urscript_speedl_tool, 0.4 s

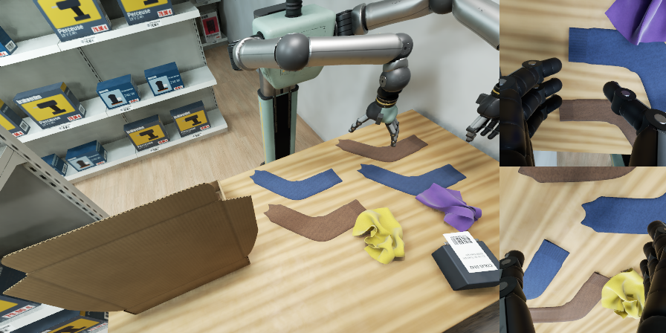R 393 598 644, 5 99 9, 87 0 -49, 126, tips 0 -75 145, 23 74 147, 0 74 147, -23 74 147. L 730 603 598, 4 99 -10, -93 0 -35, 44, tips 0 32 145, 23 -30 147, 0 -30 147, -23 -30 147. Base. Camera 805, -9 74 66, 99 12 0

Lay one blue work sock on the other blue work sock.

speedl(in_tool([-0.024, 0.012, -0.011, 0.01, -0.36, 0.10]), a=5) # right
rq_move(0) # right
set_thumb([0.000, 0.000, 0.000]) # right
set_index([0.000, 0.000, 0.000]) # right
set_middle([0.000, 0.000, 0.000]) # right
set_ring([0.000, 0.000, 0.000]) # right
speedl(in_tool([0.000, 0.000, 0.000, 0.00, 0.00, 0.00]), a=5) # left
rq_move(164) # left
set_thumb([0.000, 0.000, 0.000]) # left
set_index([0.000, 0.000, 0.000]) # left
set_middle([0.000, 0.000, 0.000]) # left
set_ring([0.000, 0.000, 0.000]) # left
set_base([0.000, 0.000, 0.000])
